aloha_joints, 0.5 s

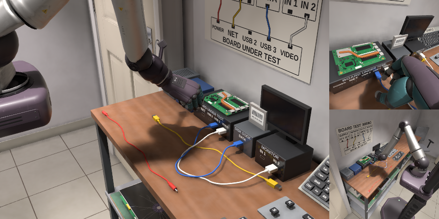R joints 23 56 29 115 41 -46 -3, 568 -4 109, 32 25 -91, 65 -76 3, 15, tips 15 26 125, 15 68 126, 7 43 74, -10 40 66, -22 39 60. Torso joints 852. Base. Camera 45 -872 637, 39 79 -47, 88 -47 -5
[0.393, 0.982, 0.513, 2.014, 0.717, -0.797, -0.045, 0.16, 0.015, 0.026, 0.125, 0.015, 0.068, 0.126, 0.007, 0.043, 0.074, -0.010, 0.040, 0.066, -0.022, 0.039, 0.060, 0.852, 0.000, 0.000, 0.000]

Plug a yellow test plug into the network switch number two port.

[0.424, 1.043, 0.552, 2.103, 0.343, -0.723, -0.107, 0.15, 0.016, 0.026, 0.125, 0.015, 0.068, 0.126, 0.007, 0.044, 0.074, -0.010, 0.041, 0.065, -0.021, 0.039, 0.060, 0.852, 0.000, 0.000, 0.000]
